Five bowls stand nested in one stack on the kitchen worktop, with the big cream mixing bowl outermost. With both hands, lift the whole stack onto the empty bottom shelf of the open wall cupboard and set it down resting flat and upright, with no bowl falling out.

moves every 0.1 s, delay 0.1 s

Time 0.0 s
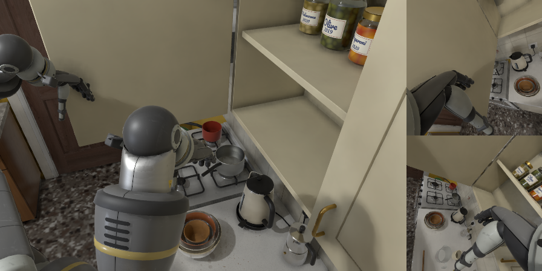C539 R488608346501600500542500591081t513490603i518589604m503589605r489590602l476588586e467623280 L417607408502600492457494410081t513510603i518411604m503411605r489410602l476412586e345609404

hold
Rt504502501i501503499m500501500
Rt524517502i503513494m500509499r499504499
Rt545546493i507522486m501522494r497514494l496504497
Rt543570475i509526480m501532485r494525486l490508494
Rt525564470i508522480m501532479r493527481l488513488
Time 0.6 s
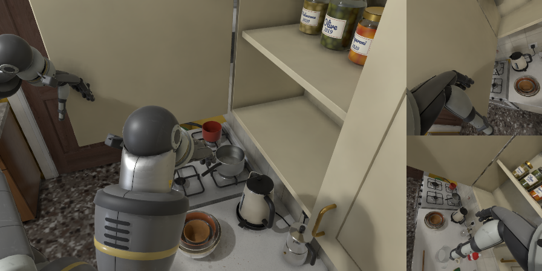C539 R488608346501600500542500591081t536505605i521600599m503599604r488595601l476588585e467623280 L417607408502600492457494410081t513510603i518411604m503411605r489410602l476412586e345609404

Rt504542477m501521482r494519484l487512487
Rt495521487i502508490r497511488l491508490
Rt494510495i501503496l494505493
Rt496505497l497504494
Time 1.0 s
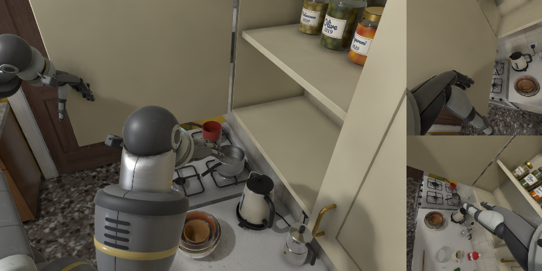C539 R488608346501600500542500591045t561569576i528621580m505631583r481622581l462600574e467623280 L417607408502600492457494410081t513510603i518411604m503411605r489410602l476412586e345609404

R501505503501500501500 L502505498499500498500
R503513507503500504500 L504512495498501496500e488500503
R506522511506499507500 L506522492497502493500e482502507
R509530515508498509500 L507531488495503489500e479508516
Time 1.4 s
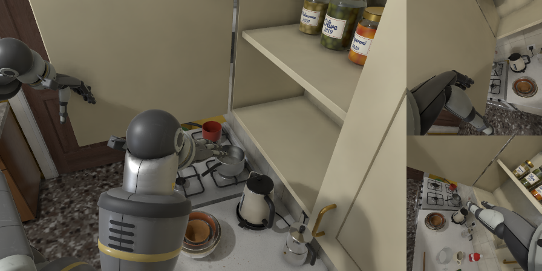C539 R489611347499600502542499591041t557574573i529623578m505632582r481624578l459603570e469625279 L418609407504599491457494410081t513510603i518411604m503411605r489410602l476412586e343609404

R511537520508498511500 L509540487493503487500
R511541527509499514500 L509545488492503485500e482522531
R510543530509499515500 L509550489491504484500
R510544529509500516500 L509552489491505484500
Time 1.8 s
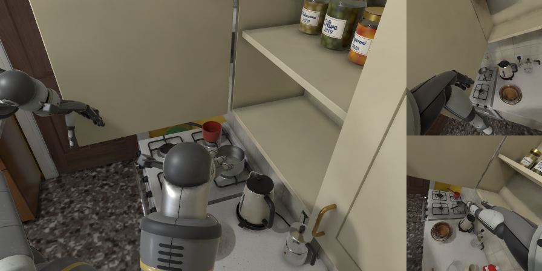C539 R492626357482597514541494591041t557574573i529623578m505632582r481624578l459603570e480639278 L422626401522596482452494413081t513510603i518411604m503411605r489410602l476412586e334615414

R509544528508501517500 L509552489491505485500
R509545527507501517500m500498503r500499501l500500499 L510551489490505485500
R510546527506503517500m500498504 L510551493490505486500e491529524
R508547527505505517500t500501500i500499501m500497504r500498502 L510552497490505486500e493531523
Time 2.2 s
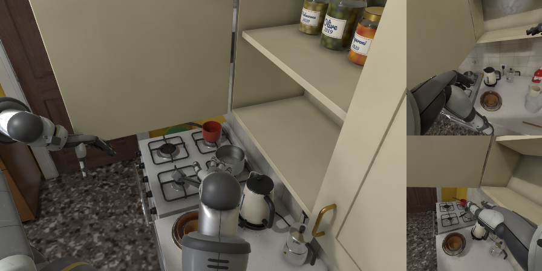C539 R495645369459588526543494590041t557574573i529623578m505631582r481624578l459603570e491657281 L427648396541585467444495417081t513510603i518411604m503411605r489410602l476412586e329627427

R505546525504506515500t498502499i500497503m500495505r500496505l500499500e523576533 L511552500490506487500e496537524
R504545523503507514500t497502499i499495506m500493507r501492509l500498502e515579538 L511552502490506488500e499543525
R505547521503508514500t499501500i499494507m500491509r501492509e504571530 L511552506489506488500e499549524
R504549519503509514500t497502499i499492508m500489510r501491508l500499501 L511551510488507488500
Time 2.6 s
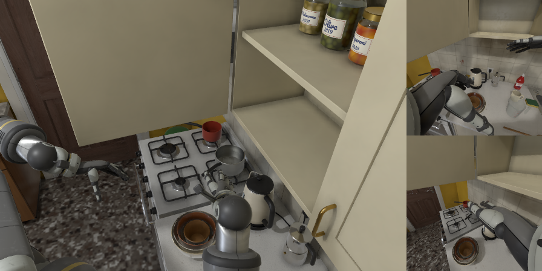C539 R496664381443574535551499586035t556575572i529620581m505626589r481620584l460600574e500688293 L432670395553569451436494423081t513510603i518411604m503411605r489410602l476412586e327643437

R502550518504510513500t497502499r501493506 L510551514488507488500
R501551517504511513500t499500500i499495504m500493505r501494505 L509551517488507488500
R501553516505511513500t504497501i499500500m500505496r500502498l500499500 L508551519487507489500
R503553515506512512500i500501499 L507550522487506489500
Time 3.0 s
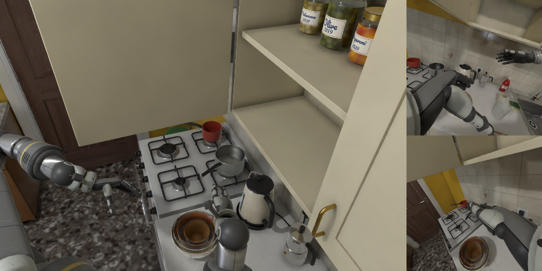C539 R497685390435559549563506577024t553577571i528612589m505615599r483610593l460598576e495714299 L437692400557549434427493432081t513510603i518411604m503411605r489410602l476412586e324670445

R504553514507512511500i500499501m500504497r500502498l500502497 L505550524487505488500
R503552514508512511500l500501498 L503551524487504488500
R503553514508511511500i500496503m500496503r500496503l500499500 L501551523487502487500
R503554514508511511500l501496503 L500550521487500486500
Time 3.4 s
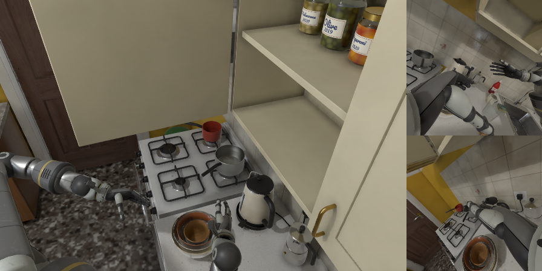C539 R498707398436541566575510566029t557574573i527611590m505620595r482612590l461597578e481735299 L440713409558524422421493439081t513510603i518411604m503411605r489410602l476412586e320694444

R503555514509511510500i500499501m500499500r500498502l499505495 L498550517488498486500
R503554514509510510500t499500500i499496503m500496502r501495504l499504496 L497550513490495486500
R502552512507509510500t498502499i499493505m500492505r501492505l500501498 L497549511491494486500
R500547511505508508500t497502499i499492505m500489507r501491505l501497503 L498547508493494488500
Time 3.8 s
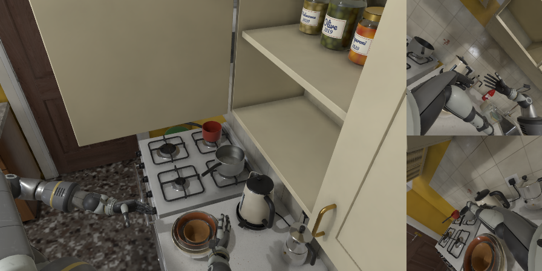C539 R500729405443521579582515555026t557574573i527609592m505616597r483609594l460597577e464751302 L439734417562498421421499438081t513510603i518411604m503411605r489410602l476412586e318717437

R499541509504506506500t501499500i500503498m500503499r499504497l501496503 L500542506495495491500
R498534506503504504500r499507496 L502535504496496494500
R499527504502503503500 L503528503498498496500
R499521503m500502498 L503521501499499498500
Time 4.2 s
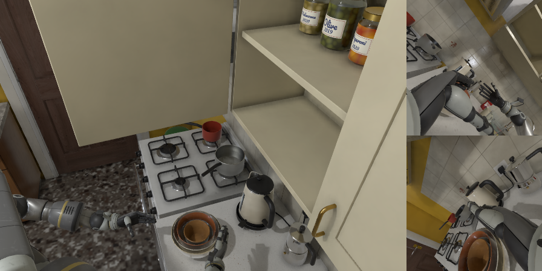C539 R499746409449511585585519549023t556574572i526607594m505614599r483607595l462593581e452757305 L440752419566483427426505433081t513510603i518411604m503411605r489410602l476412586e321732428

R499514502500501501500 L502514500
L501506500
R500501499
hold
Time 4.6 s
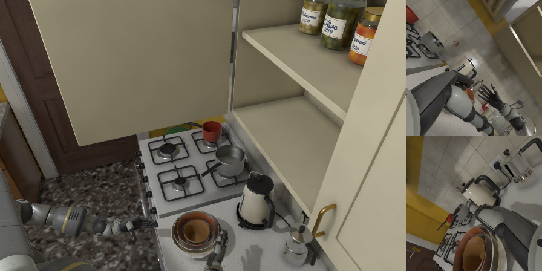C539 R499753410450509586586521547026t557574572i527609592m505616598r482609593l462593580e449759306 L440758420566481428427505432081t513510603i518411604m503411605r489410602l476412586e324735426

R500500500
Lt503499501i500498499
Lt526483502i501492496m500494499r500498499
Lt547457492i503479488m500485496r499490496l498497498
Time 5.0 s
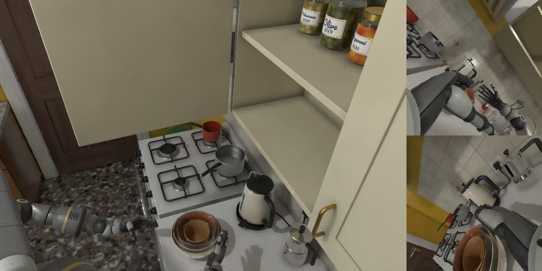C539 R499753410450509586586521547026t557574572i527609592m505616597r482609593l462593580e449759306 L440758420566481428427505432081t515509604i518411604m503410605r489410602l476412586e324735426

Lt547434476i504472481m500471488r498483493l495492494
Lt518424462i504475481m500471486r496473483l492487489
Lt492441466i502487488m500480488l492486486
Lt483466480m500490492r498488489l494491490
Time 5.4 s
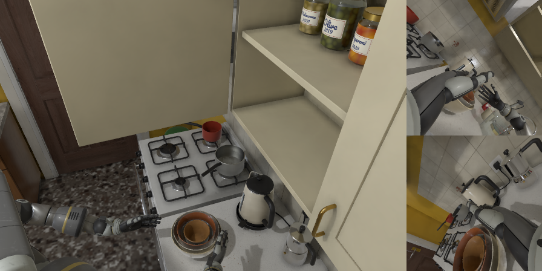C539 R499753410450509586586521547026t557574572i527609592m505616597r482609593l462593580e449759306 L440758420566481428427505432043t566437577i522384587m503379593r487387591l471404580e324735426

Lt487486492i500497497m500494494r499495494
Lt493494497l498497497
R500505501 L501505500t495497499l499498497
R499514502500502500500 L503514500i501498497
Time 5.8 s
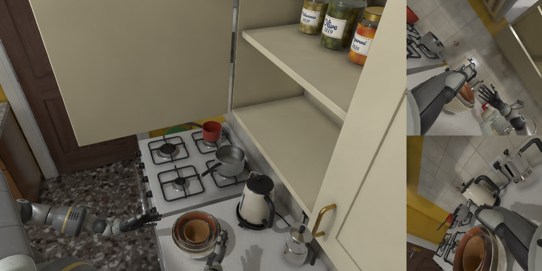C539 R499753410450509586586521547026t557574572i527609592m505616597r482609593l462593580e449759306 L440758420566481428427505432026t549414563i522381583m503372586r485379582l467398573e324735426

R499525505500503500500 L507525501t498499499i501498497
R499535508500504500500 L511535501
R499540513 L514540501i500498498e536510492
R498540519500500500500 L518539501i500497497e541509490
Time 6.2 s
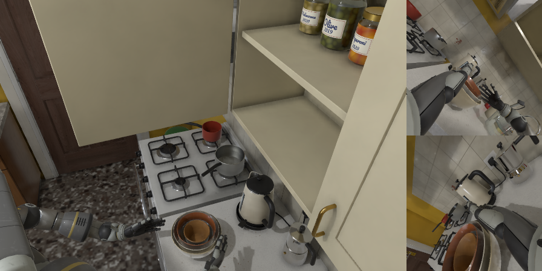C539 R499765413454509588588521543026t557574572i527609592m505616597r482609593l462593580e445760309 L444770420566481428427505432025t547413562i523381583m503371586r485379582l466397572e331738424

R496533521500498500500 L520531501i500498498e540509487
R492521519500497500500 L521521497i500498497
R488510514500497500500 L519510496
R487504508 L516504497i500500499
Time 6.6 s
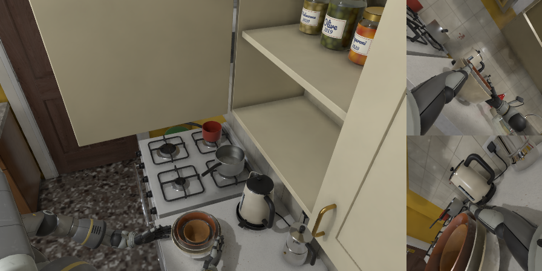C539 R496777421451508587586521546026t557574572i527609592m505616597r482609593l462593580e444761318 L452782420566481427427505432026t547413562i523378580m504371585r485379582l466397572e348742419

R488502505i500497502e499501496 L515500497i500501501
R488501504i500494505e502500492 L514499496m497503504
R488501504i499491507r500497502e502500494 L512498495
Ri499488509m499495504r500495503e501500499 Li500501501m496508511
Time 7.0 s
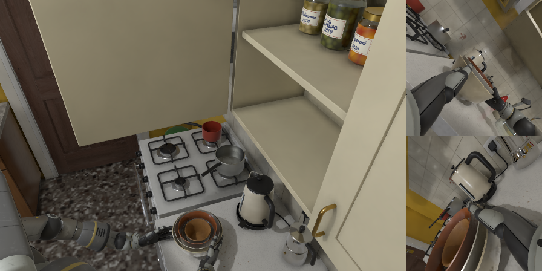C539 R494777422453509588587520545032t557574572i528616585m505620594r483613591l462593580e443761317 L456783420569481430430505429029t547413562i523378580m509364576r485379582l466397572e352743416

R490501505500496501500i498486511m499494505 L507497494i499502502m495508512
Ri498484512m499493506r499493505 Li499502503m494510513
Ri498482513m499492506r499493505 Lm493510514
R491500505i498481514m499491507r499492506 Lm490511515
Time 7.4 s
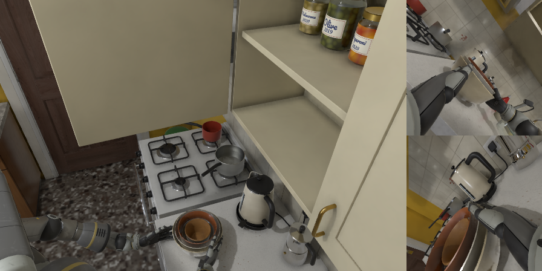C539 R494777422453509588587520544032t557574572i528616585m505620594r483613590l462593580e443761316 L457783420570481431431505428030t547413562i523378579m510364575r485379582l466397572e353743415

Ri498479515m499490507 Li499503504m491513516
Ri498478515r500492506 Li498503503m489513516
Ri498477514m499490506r500492505 Li498503503m490513516
Ri498476514 Li498505505m490513515
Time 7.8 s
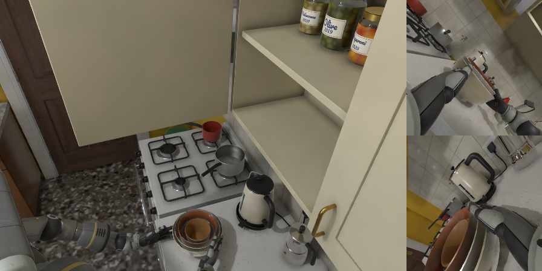C539 R494777422454509588588520544030t557574572i527614588m505618596r483610593l462593580e444761316 L457783421571481432431506428028t547413562i523379582m508365577r485379582l466397572e352743415

R488498506i498476514m499491506 L507494491i499502501m489515516
R487493506i498475514r500493504 L507490490i499501500m489516517
R487487506i498474514 L507484489i500500499m489518518
R488482506i498473514m500491506 L508478489i502500499m490519519
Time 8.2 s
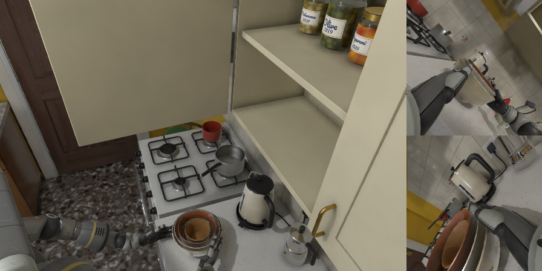C539 R494776422454509588588520543028t557574572i526612589m503617597r481609593l462593580e444761315 L456782421572482433432505427027t547413562i519380583m504366578r485379582l466397572e351743416

R489477506i499473514 L509471488i503501499m493520519
R488474506i500473513m502491505r502493505 L509466488i506500500m498520520
R487474506i500473513r503493505 L509466489i513502501m502524522
R487477506m503492505 L508469489i515503502m504521521r500500501
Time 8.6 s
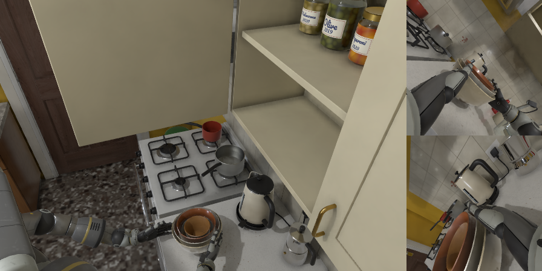C539 R495768422454510588588521543027t557574572i525610591m502616598r480610592l462593580e446761313 L456775421572482433432501427028t547413562i511379578m493367578r485379582l466397572e345741420

R487482506i500473512m503492505r504493506 L509474489i516503502m506525524
R487487506m503492505r504492506 L509480489i514504504m507523522r501500500
R487492505i500473512m503492505 Lm511526524r501501501
L509485490i499498500m518524525r503501501
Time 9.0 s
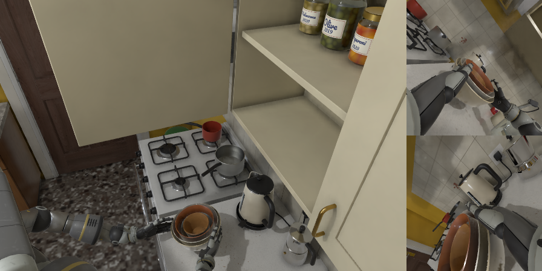C539 R495762422454510588588521543024t557574572i527607593m505614598r483611592l462593580e447760312 L456770421572483433432500427026t547413562i527381580m484368577r481379583l466397572e341740422

Rm501494504 Li496498500m521527527r503499498
Ri497478510m500495503r501491506 Li495499501m523526526r504499498
Rr501490506 Lm524529527r504498498
Ri497479509m500496503r500490506 L508485490503508491500i499500501m526528526r505498499
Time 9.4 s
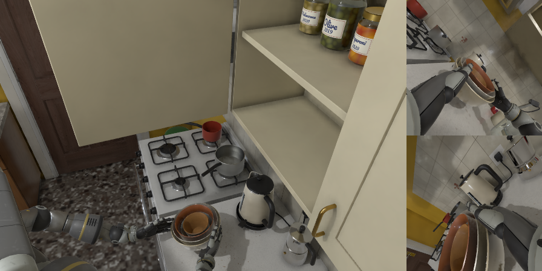C539 R495762422454510588588520543024t557574572i528606594m506614599r484610593l462593580e447760312 L456770421572483433432499427027t547413562i523379581m485368578r481380583l466397572e341739422

R487497505m500496503 L508484490503508488500m526530527r505499499
R487496505i497479509m500496502 L508483489502508485500m527529526r506497497
R487495505i498479510m500496502 L508482489502508481500m527531527r505497497
R487495505m500496502r501490505 L509482489502509479500m524530525r502498498
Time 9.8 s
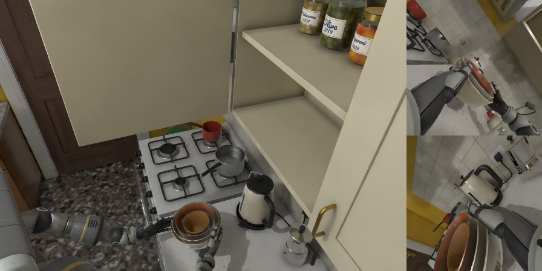C539 R495761422454509588588520543026t557574572i527609592m505615598r482609593l462593580e447760312 L456768421571475434433504426028t547413562i524379581m494367579r486378582l466397572e342741421

R487494505i498477511m500497502 L510482489501509479500i498501501m521531524r499501501
R487493505 L510482488501509480500i499500500m512532523r497501501
R488493505r502495503 L508484488502509483500i499499499r497501501
R488494506i500473514r502496503 L508486489502509487500i498499499m499529521r497502502
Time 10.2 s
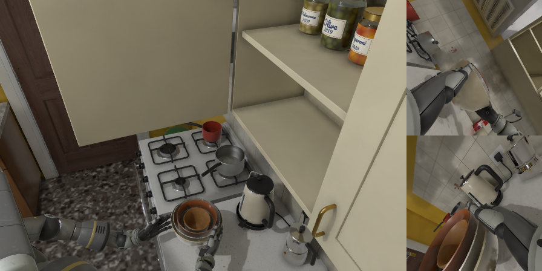C539 R495760422454509588588521543027t557574572i525612590m504615598r482606595l462593580e447760312 L456765421563458435436519425023t547413562i526382584m518373585r486375578l466397572e350744416

Ri501472514m501497502 L508488489502508491500i498498497m496526519
Ri501470514r502497502 L508488489503508493500i498498497m494524517r499504505
Rm502498502r502497502 Lm492523516r499507508
Ri501468515 L508490489503509497500m491522516r499508510
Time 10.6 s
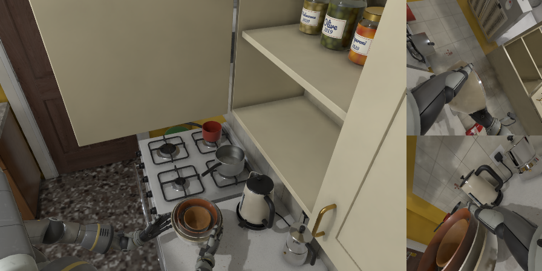C539 R495760422454509588587521543028t557574572i525613589m504615598r483607595l462593580e447760312 L456764421560452436438524425021t547413562i528382583m519378590r485374575l466397572e355745413

Rr502498502 L508490489m490521515r500508510
Ri501467515r501498501 Li497500500m488518513r500508510
Lm487515511r500507508
Rr501498501 Lm486515511r501508509
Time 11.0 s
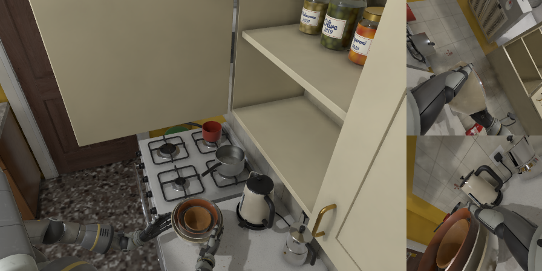C539 R495760422454509588588522543028t557574572i526613589m505616598r483608594l462593580e447760312 L456764421560452436438523425020t547413562i526380581m518381594r484376579l466397572e355745413

R489492506 L510486489503509497500i497501501m485512509
R491486506i501466515m500497502r500499501 L513480488503509496500m484513510r503508509
R495477506 L518472488503509495500m484509507r503508509
R498471505501494499500 L521466487503509494500i498500501m483510508r504508509
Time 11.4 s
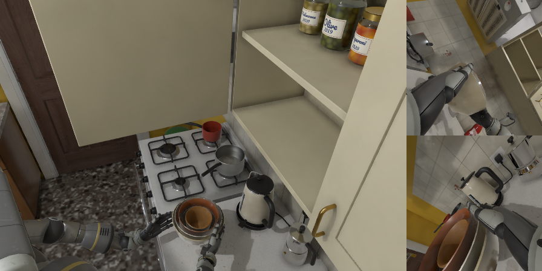C539 R496757422454509588588522543029t557574572i526613588m505617597r483609594l462593580e448760312 L457761421559451436439524425020t547413562i524381582m515380594r483377580l466397572e355745413

R500463505501493499500 L523460486502508493500m483507506
R499457505m500496502 L523454485502508493500m483510508
R498450503501493498500 L522449485502509494500i499499499m483509507r501509509
R497445501i502466516r500498501 L519445484502509494500m482509507
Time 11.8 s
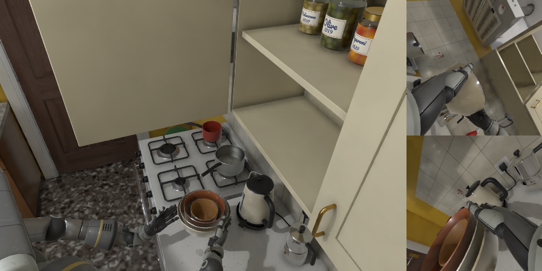C539 R502742422453509588587522544029t557574572i527614588m505617597r483609593l462593580e456757313 L464748420557447437442528424022t547413562i523381583m512376591r486376579l466397572e357743414

R496442501502493499500m501495503 L516442482503509494500i500499499m481509507r501511510
R493441500502492499500 L513441482503509494500m482508506r500510509
R489441499502492499500m501494504 L509440482503509495500m484509507r499510510
R485441498m500493505r500496503 L505441482503509495500m485509507r498510510
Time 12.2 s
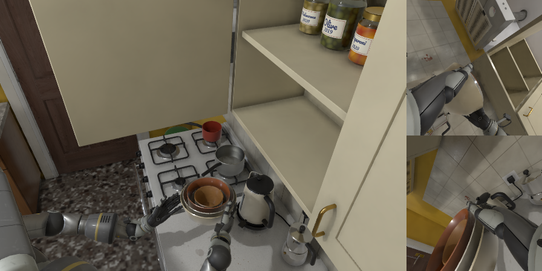C539 R506720419451510587586522546030t557574572i528613588m505618595r483611592l462593580e466751315 L467727417555444438444531423026t547413562i523380581m504371585r488378580l466397572e355740418

R484441497501493499500 L503439481m486511509r498509509
R484441496501493499500m500492506r500495504 L503438481503509496500r498510511
R484441495m500491506r500494505 L503437480503510496500
R483442495m500491506 L502436480503511496500m490514513r500513513
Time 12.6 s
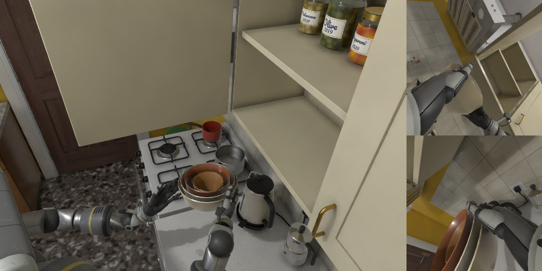C539 R505696416450510586585522547029t557574572i528612589m505618596r483612591l462593580e477743317 L466706414554442438445532423027t547413562i523380582m501368581r485375578l466397572e352739420

R483443494i499467515m500491507r500493505 L502436480m490514513r500513513
R483443494m500491507 L504437480503511496500m491515514r500514514
R486443494502496500500m499490507r499492505e522469516 L507437480503513496500m491515514r500514514
R488443494502497500500 L509436481504513497500m492516514
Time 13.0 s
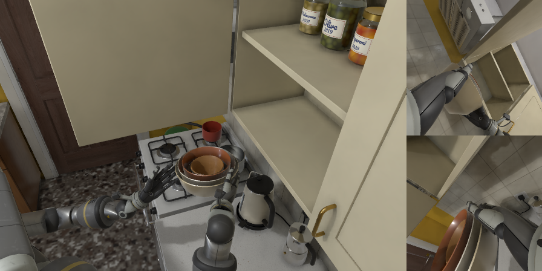C539 R504673412451510586586522547029t557574572i529612589m505618596r483611592l462593580e488731320 L465683411551441437445533424027t547413562i523380582m501368582r485376578l466397572e354739420

R490444495502496499500m499489507 L511436482504513497500m492516515r500514514
R492444495501496499500i498468514m499489507r499492505 L512436481503514496500m492517515r499515514
R495444496501497500500r499492505 L515436480503515496500m492516515r499516515
R498445497502498500500m499489507r499492505 L518437480504514497500m492517515r498516515
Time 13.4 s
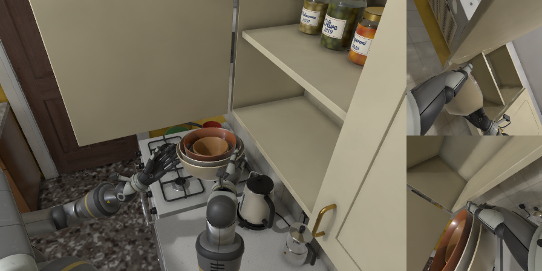C539 R507649409455510589588521543028t557574572i528611590m505617597r482610593l462593580e498714324 L468660410547440435441534427026t547413562i523380582m502370583r487377580l466397572e364735419

R500449499502497500500r500492505 L520440481504513497500m492517515
R503453502501496500500m500488507 L522445480504512497500r496515513e521428533
R505460505501495499500r500492505 L523452479e514424535
R505469508 L523460479r495514512e508424533
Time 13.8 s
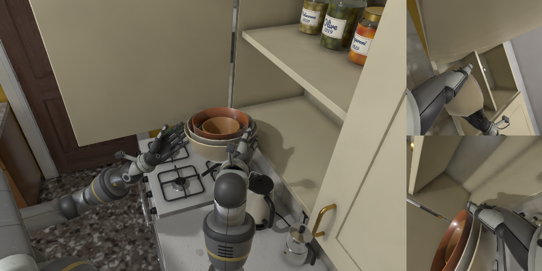C539 R514629406459510591590522538028t557574572i528611590m505617597r482610593l462593580e503696328 L475640411541438433437533430025t547413562i523380582m504372587r489379583l466397572e377722422

R502478511i498469514r500492505 L520468479m491514511e505430528
R499484513502492500500 L517475478509503498500r494513511e502437523
R493490512 L512483477m490513510e501448518
Rm500488507 L507488476m489512509r493512511e498458515
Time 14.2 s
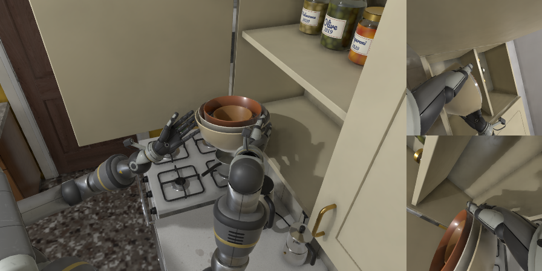C539 R521621408459510591590522538028t557574572i528611590m505617597r482610593l462593580e504686333 L481631413539434435434529431024t547413562i523380582m505374588r490380583l466397572e381708426

Lm489511509r492512510e497465513
Ri498468514r500491506 Lr492511510
Lm488511509r491512510
Rm500487507 Lm488511509r491512510
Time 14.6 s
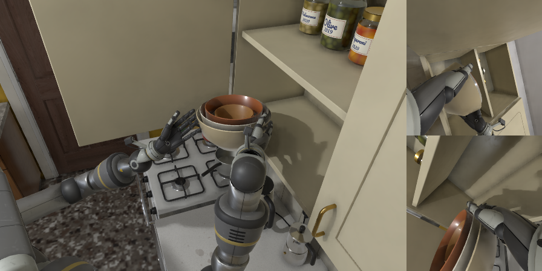C539 R521621408459510591590522538028t557574572i528611590m504617597r482610593l462593580e503686334 L481630413539434436433528431025t547413562i523380582m505372587r490379582l466397572e382706427

Lr490512510
R484498507r501491506
Rm501487508 Lm487511509r489512511
R487496509 L506491474513500498500e498462513
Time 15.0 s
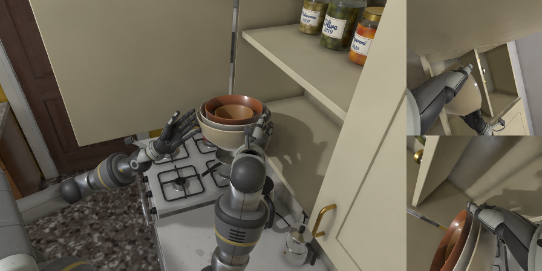C539 R521621408459510591590522538028t557574572i527611590m504616597r482610593l462593580e503686334 L481630413539434436433528431025t547413562i523380582m504372586r489378581l466397572e382706427

R493494512502491499500 L512489475513499498500r488513511e501454513
R499492516502489499500 L519486478514497498500r488514512
R505492521502488500500 L526485480515495498500e508441506
R510492524502487500500m501486509 L531486480515493498500r489515513e513437501
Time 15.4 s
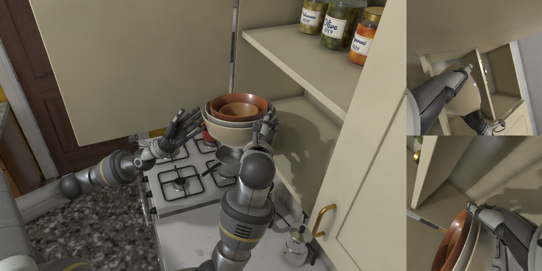C539 R526619410456510589589521541028t557574572i527611590m504617596r482610593l462593580e503683336 L486628415541433438434526429026t547413562i523380582m502370584r487376580l466397572e383701428

R514494526502486500500r501490506 L533489482515493498500m490514512r488516514e517439494
R516497526502486500500 L536492484514494499500m491514513r489517515e522445485
R516499527502486500500m501485509r501489506 L537494486514495499500m492515514r489517515e526449477
R513501525502487500500i497469514 L534497486513497498500m493516514e526456472
